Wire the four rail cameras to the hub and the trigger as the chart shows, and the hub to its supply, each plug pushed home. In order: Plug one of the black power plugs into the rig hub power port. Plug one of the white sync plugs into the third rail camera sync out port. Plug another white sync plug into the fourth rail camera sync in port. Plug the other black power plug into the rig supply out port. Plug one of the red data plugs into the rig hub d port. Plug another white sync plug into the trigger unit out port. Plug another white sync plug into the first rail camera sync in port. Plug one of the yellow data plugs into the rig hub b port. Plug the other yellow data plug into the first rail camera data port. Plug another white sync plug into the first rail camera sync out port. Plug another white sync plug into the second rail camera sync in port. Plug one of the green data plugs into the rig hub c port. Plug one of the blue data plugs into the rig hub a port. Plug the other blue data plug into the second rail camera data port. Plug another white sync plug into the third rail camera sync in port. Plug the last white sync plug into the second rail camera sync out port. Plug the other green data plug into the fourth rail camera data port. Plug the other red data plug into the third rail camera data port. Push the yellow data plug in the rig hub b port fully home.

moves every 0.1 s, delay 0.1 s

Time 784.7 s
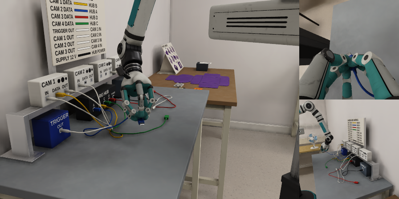C517 R491570440512573433487568572014t500490642i506500640m515510644r486510643l493499641e523433458

R499486539498535500500
R499487538498535500500
R499486536499536501500
R499486535499537501500
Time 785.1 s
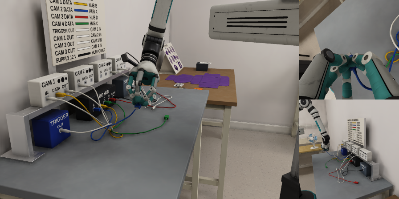C517 R489564456476571434525571566014t500490642i506500640m515510644r486510643l493499641e536427470

R498487535499536501500
R495489536499536502500
R490491537499536503500
R481493536499536503500
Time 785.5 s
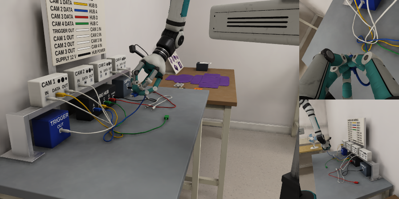C517 R487559473444569455554572543014t500490642i506500640m515510644r486510643l493499641e545420474

R472494535499536504500
R463495531500534504500
R456496527500531505500
R454498523501527505500l510502493
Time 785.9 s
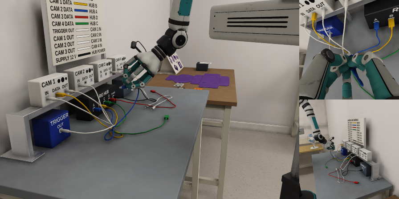C517 R475557489425565488565576509014t500490642i506500640m515510644r486509643l493499641e544419472

R455499521501524504500
R457499517501519503500
R460500514501513502500r514491491
R469500509501508501500i491501494
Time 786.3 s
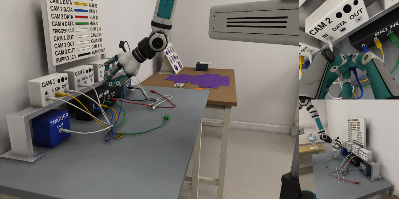C517 R455556499423561516560579487014t500490642i506500640m515510644r486509643l493499641e534424465

R479499505501504501500
R487499502
R493499500501501500500
hold
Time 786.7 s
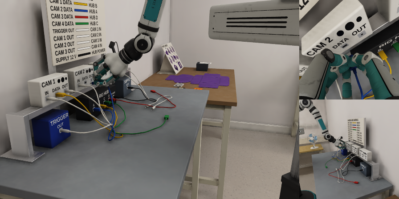C517 R445557503423560522558580483014t500490642i506500640m515510644r486509643l493499641e530427463

R500499499
hold
hold
hold
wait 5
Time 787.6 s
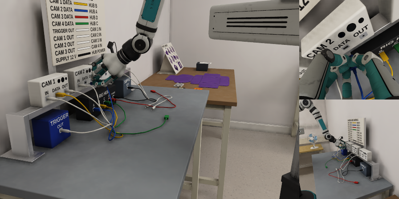C517 R444557503424560523558580483014t500490642i506500640m515510644r486509643l493499641e529428462

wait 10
R500498501501499503500
R498498502501498506500
R497499503501499506500
R497499503502499505500
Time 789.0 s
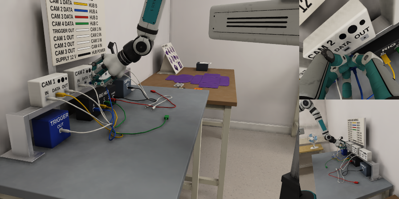C517 R443557503420556522554583484014t500490642i506500640m515510644r486509643l493499641e529429463

R497499501
R498499500
hold
hold
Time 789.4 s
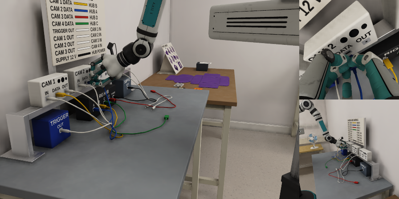C517 R441557504419553523552585486014t500490642i506500640m515510644r486509643l493499641e528432464

hold
hold
hold
hold
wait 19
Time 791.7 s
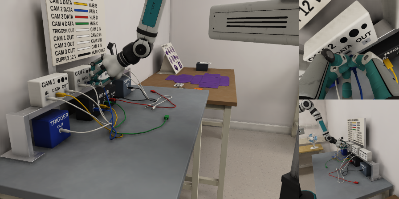C517 R441557504419553523552585486014t500490642i506500640m515510644r486509643l493499641e528432464

hold
hold
hold
hold
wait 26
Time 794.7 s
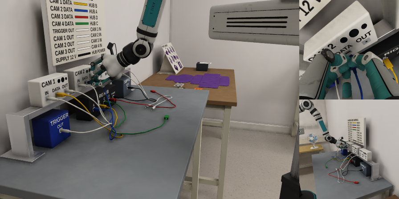C517 R441557504419553523552585486014t500490642i506500640m515510644r486509643l493499641e528432464

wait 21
R501499499
R500499499
R499499499
R499499499
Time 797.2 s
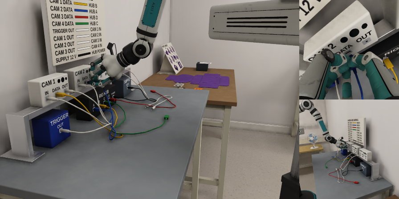C517 R441557504419553523552585486014t500490642i505500640m515510644r486509643l493499641e528432464

R499499500
hold
hold
hold
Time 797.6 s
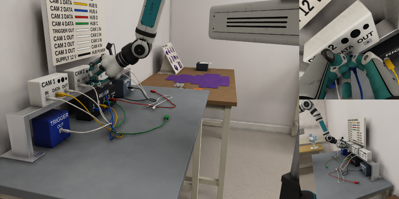C517 R440557504419553523552585486014t500490642i505500640m515510644r486509643l493499641e528432464

hold
hold
hold
hold
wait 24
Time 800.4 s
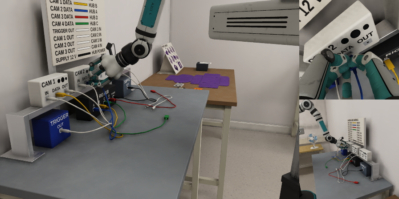C517 R440557504419553523552585486014t500490642i505500640m515510644r486509643l493499641e528432464

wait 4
R500499500
R498499501
R498499501
R497499501
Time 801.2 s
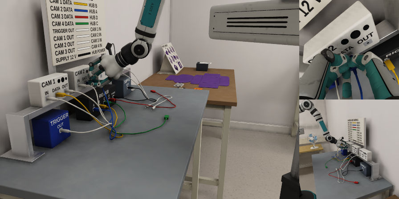C517 R440557504419553523552585486014t500490642i505500640m515509643r486509643l493499641e528432464

R496499500
R496498500r512490491
R496497501t500503498i496500498m489494494r509493494l505500497
R497496501t500495502i506496504m494501500r504500500l495497503
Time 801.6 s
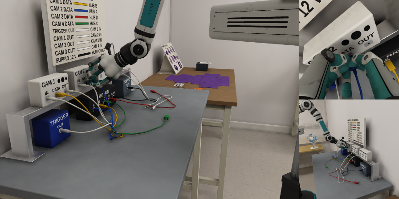C517 R439557504419554523552584486014t500490642i505500640m515509643r486509643l493499641e527433463

R500496500500500500500t500487504i517493507m500509503r498508503l485494506
R503497499499500499500t500491504i514494506m498507503r502508503l487495505
R505499499499500497500t500491503i513496504m501509503r501511503l488496504
R507501498499501495500t500492501i510497502m502511502r499511502l490497502
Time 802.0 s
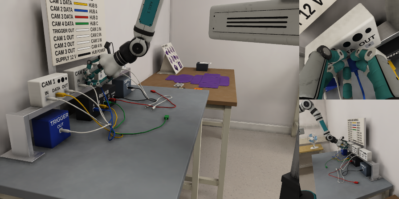C517 R439557505419555522553584485028t500479646i518494646m515516646r484515646l482494646e528432463

R508503497498501493500t500492501i508497501m502512501r499512501l492497501
R508504497497501492500t500495500m502510500r499510500
R507503498498501492500m501501499r499502499
R505501499499501494500m500497499r500497499
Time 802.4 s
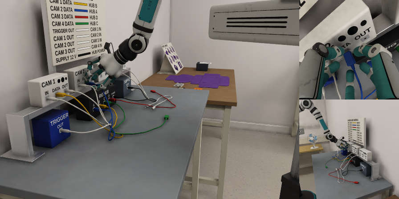C517 R442559504426564521561577482047t500471647i527491647m517528647r483528647l473491647e528429462

R503499499499500496500
hold
R502499499500500500500
Rm500499500r500499500
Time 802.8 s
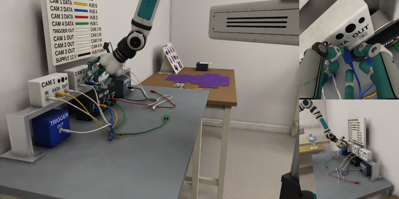C517 R442559504429567521565574481043t500471647i527491647m517524647r483524646l473491647e528428461

R501499499
hold
hold
Rt500504500i496502500m498497500r502497500l504502500
R502498499t500507500i493503500m496494500r504494500l507503500
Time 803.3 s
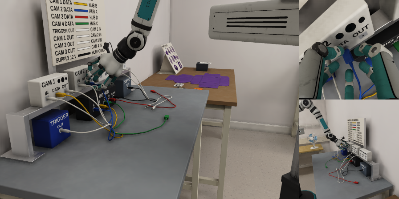C517 R442559503429567521565574481042t500471647i527491647m517524647r483524646l473491647e528428461

R501498499t500510500i490503500m494492500r505492500l510504500
R499498500t500511500i491503500m493491500r506491500l509503500
R499498500t500506500i494502499m497495500r503496500l507502499
R499498500t500505499i495502499m497495499r503495499l505501499
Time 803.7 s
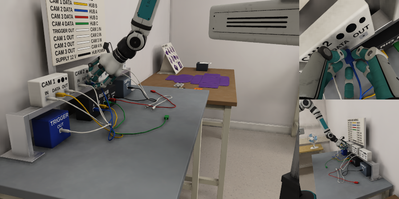C517 R442559503429567521564574481024t500481647i519494647m512516647r488516647l481494648e528428461

R498497501t500503498i494502497m497496497r503496497l506502497
R496496502t500506497i491503496m495493496r505493496l508503496
R493495503i493502496m495493496l507502496
R491494503
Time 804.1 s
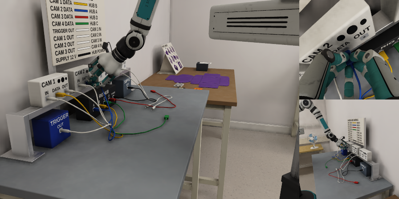C517 R441559504429568521565574481016t500487645i513496645m510514646r490514646l487496645e528428461

R489494504t500501499
R490496504
R490496503
hold
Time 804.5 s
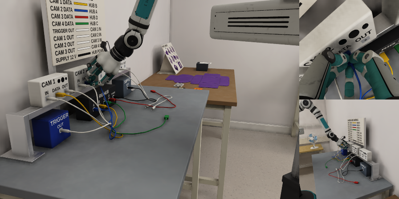C517 R440558504430568521566573481015t500488644i511497644m510515647r490515646l489497644e528429461

R491497503
R492497503
R495497502
R498498501
R499498500t500499501i499500500m497494497r503495498l501500500
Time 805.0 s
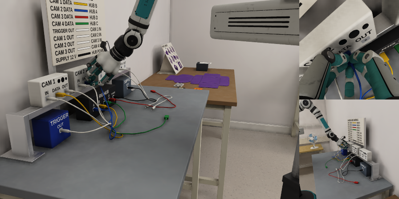C517 R440558504430568521566573481016t500488644i511497644m510515647r490515646l489497644e528429461

R500498500t500496502i503499501m499498499r500498499l496499501
R501498499t500491502i509497502m503503500r497503500l490497502
R503498499t500495501i506498502m501500500r499501500l494498502
R504498498t500494501i507498502m502503500r497503501l493498502
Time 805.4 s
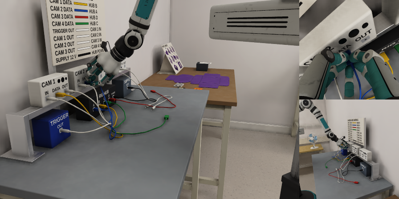C517 R440558504429568521565574481019t500484646i514495645m511515647r490515646l486495645e528428461

R505498498t500493501i507498501m504506500r496505501l493498501
Ri507498500r496505500l493498500
Rm503504500r497504500
Rt500498500
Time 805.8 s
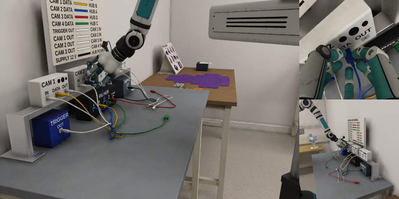C517 R441558504429567521564574481032t500476647i522493647m514520646r486519647l478493646e528427461

hold
R502497500
R504488499
R509478499500498500500t500499500i501499500m501501500r499501500l499499500
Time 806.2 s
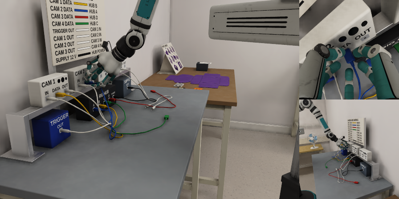C517 R441558504429567521564574481036t500474647i525492646m515521647r485521647l475492646e529427461

R519475499499492499500t500498500
R528479499499485497500t500499500
R533486501499481496500t500498500i503499500m501502500r499502500l498499500
R533493501500480496500r499502500
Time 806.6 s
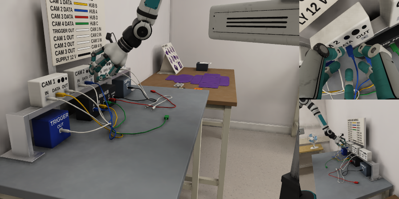C517 R448549503428569513568573488039t500473647i526491646m516522647r484522647l474491646e535419462

R535496501500478496500t500497500i503499500m502502500r498503500l497499500
R537494501500476495500
R541493501500474494500m501501500l498500500
R545492500501471494500i501500500
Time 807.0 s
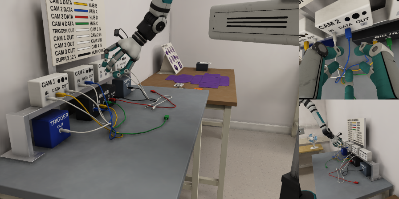C517 R463546503432573491572568511044t500470647i529490646m518524647r482524647l472490646e544415468

R546490500502470494500m500501500
R543490500502472495500
R538492500502476495500
R529495500501483496500
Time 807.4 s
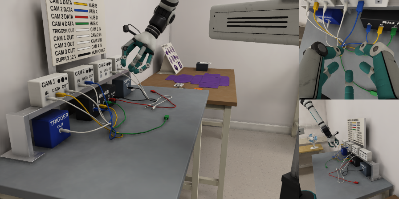C517 R481543503447579468566562542046t500469647i529490647m518525647r482525647l471491646e552413473

R519496501501489498500
R511498500500493499500
R506498500500496499500
R504499500
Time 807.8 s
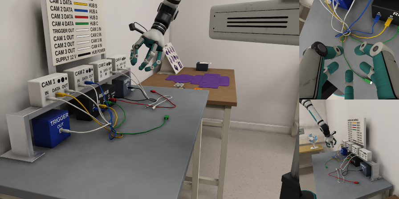C517 R490542503456581460560559555046t500469647i529490647m518525647r482525647l471491646e554412474

R502499499500499500500
R502499499
hold
B501500500
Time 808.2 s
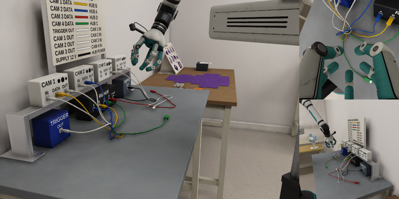C517 R491542503458581460559559556046t500469647i529490647m518525647r482525647l471491646e554412474

B508500500
B519500500
B530500500
B536501500
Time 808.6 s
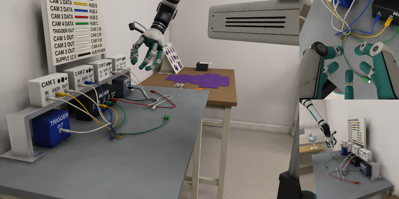C517 R489541505458581460559558556046t500469647i529490647m518525647r482525647l471491646e553412477

B537501500
B532500500
B524500500
B513500500
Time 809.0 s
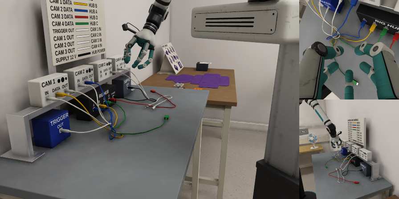C517 R481542520458581459559559556046t500469647i529490647m518525647r482525647l471491646e545412490

hold
hold
hold
hold
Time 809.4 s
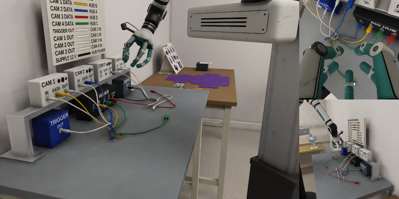C517 R481541521458581460559559556046t500469647i529490647m518525647r482525647l471491646e544412493

R502500503500498500500
R513499513501491500500t500498500i502500500m501501500r499501500l498499500
R525500525501482499500i501500500l499499500
R537508537502476498500
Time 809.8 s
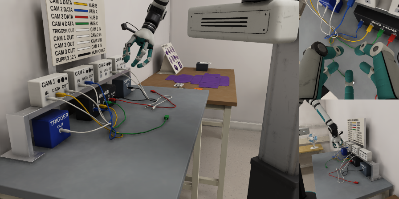C517 R482541524460581458556558559046t500469647i530490647m518525647r482525647l470490646e544413494

R543518544502474498500t500501500
R539534536502478499500
R529548523502484499500i499500500m499499500r501499500l501501500
R517555509501490499500
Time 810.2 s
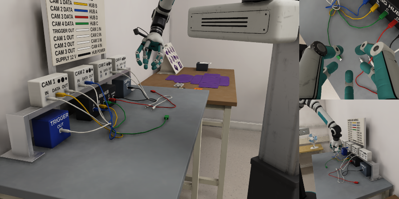C517 R499550540478583449533556576048t500469647i530490647m519526647r481526647l470490646e547428506

R508556500501495500500t500499500m500499500r500499500l500501500
R501552497501498500500
R499545498501499500500i501500500m501501500r499501500l499499500
R500534498l499499500
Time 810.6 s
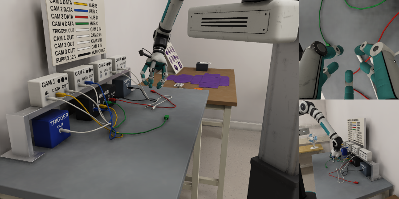C517 R503573542484583447525555580047t500468647i530490647m518525647r481525647l470491646e545447512

R501523498
R501513499
R501507499
hold
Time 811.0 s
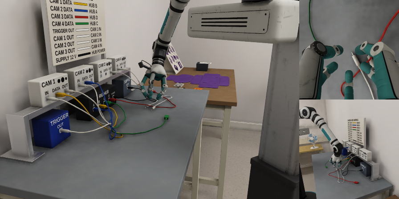C517 R503585542484584448525555580049t500468647i530490647m519526647r481526647l469490646e544457513

R502500499
hold
hold
R501511498500502500500t500503500i498500500m499499500r502498500l501501500
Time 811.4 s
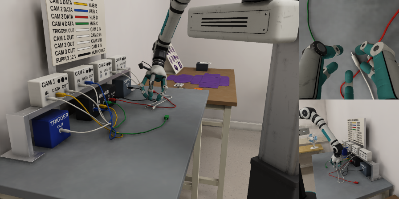C517 R503585542484584448525554580049t500468647i531490647m519526647r481526647l469490646e544457513

R501522496500504500500t500504500i496501500m497496500r503496500l504502500
R502524496500504500500t500504498i495501498m497496498r503496498l505502498
R502519498501503500500t500502500i499500500m499499500r501499500l501500500
R502513498t500504500i498501500m498498500r502498500l502500500
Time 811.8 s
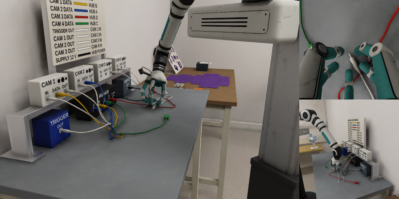C517 R503593541482584448529555579042t500472647i527491646m517523646r483523647l472491646e544463514

R502508500i496502501m497497501r502498501l504501501
R503506501t500505500i496501501m497498501r503497501l508503501
R503507501t500506500i495502500m496498501r503497501l505502500
R503507501i495502500m496500501r503499501l505502500
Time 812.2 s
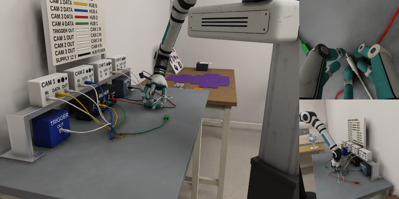C517 R503597541481584450530554579031t500476647i524492647m516517646r485517645l476492647e544466514

R503506501t500505500i493502500m495500502r503500502l506502500
R503506500499500500500t500505500m495502502r504501502
Rt500505500i494502500m495502502r503502502l506502500
R502505497t500504500i495502499m494503502r504502502l505501499
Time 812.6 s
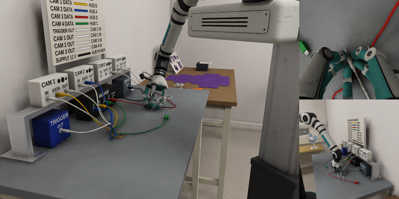C517 R504598543481584450530554579017t500482647i518494647m514509645r488509644l482494647e545469514

Rt500502499i495502498m495504501r503503501l505501498
R502503496t500505498i492503496m493500499r505500499l508503496
R502501496t500505497i492504495m492500498r506500498l508504495
R502498496t500504498i493504496l507504496
